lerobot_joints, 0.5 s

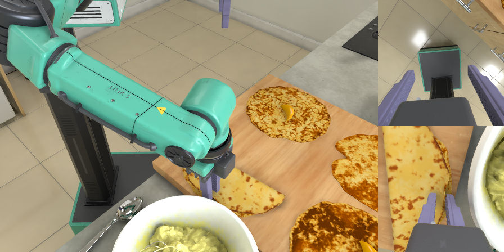R joints 43 104 -66 80 -70 69 -167, 332 -515 51, 6 8 -100, -63 -77 -10, 14. L joints 114 17 -98 109 112 -82 88, 389 -38 169, 0 0 -100, 0 -100 0, 80. Torso joints 807. Camera 292 -871 583, 0 71 -71, 100 -1 -1
{"right_j1.pos": 43.0, "right_j2.pos": 104.1, "right_j3.pos": -66.0, "right_j4.pos": 80.4, "right_j5.pos": -69.7, "right_j6.pos": 68.9, "right_j7.pos": -166.6, "right_grip.pos": 17, "left_j1.pos": 114.5, "left_j2.pos": 17.2, "left_j3.pos": -98.4, "left_j4.pos": 108.9, "left_j5.pos": 112.0, "left_j6.pos": -82.0, "left_j7.pos": 88.4, "left_grip.pos": 100, "t1.pos": 807.3}

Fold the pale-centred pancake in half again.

{"right_j1.pos": 41.3, "right_j2.pos": 102.4, "right_j3.pos": -58.4, "right_j4.pos": 85.0, "right_j5.pos": -83.1, "right_j6.pos": 75.3, "right_j7.pos": -156.0, "right_grip.pos": 22, "left_j1.pos": 114.5, "left_j2.pos": 17.2, "left_j3.pos": -98.4, "left_j4.pos": 108.9, "left_j5.pos": 112.0, "left_j6.pos": -82.0, "left_j7.pos": 88.4, "left_grip.pos": 100, "t1.pos": 807.4}
